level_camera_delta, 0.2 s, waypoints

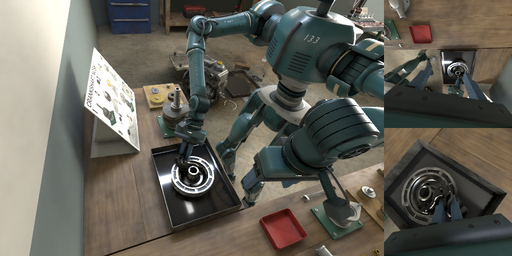R 36 625 471, -18 84 -50, -94 1 35, 13. L 199 365 225, -2 98 21, -100 0 -8, 76. Base. Camera 699, 7 70 71, 99 -11 0

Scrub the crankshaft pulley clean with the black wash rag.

R473505458501501500495 L500501499500500500500
